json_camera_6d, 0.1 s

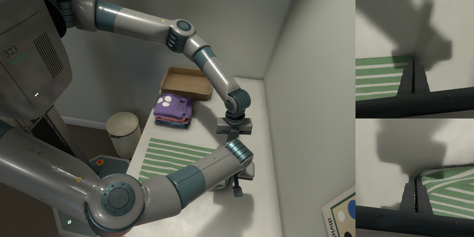R 197 239 782, 13 53 84, -98 -9 20, 3. L 224 135 874, 7 75 66, 99 2 -13, 2. Base. Camera 772, -1 -67 -74
{"right": {"position": [0.197, 0.239, 0.782], "rotation": [-0.180, 0.844, -0.506, -0.975, -0.086, 0.204], "gripper": 0.003}, "left": {"position": [0.224, 0.135, 0.874], "rotation": [0.115, -0.659, 0.743, 0.991, 0.022, -0.134], "gripper": 0.002}, "base": [0.000, 0.000, 0.000]}

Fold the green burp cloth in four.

{"right": {"position": [0.197, 0.240, 0.781], "rotation": [-0.181, 0.843, -0.506, -0.975, -0.087, 0.205], "gripper": 0.006}, "left": {"position": [0.224, 0.135, 0.874], "rotation": [0.114, -0.659, 0.743, 0.991, 0.021, -0.133], "gripper": 0.000}, "base": [0.000, 0.000, 0.000]}
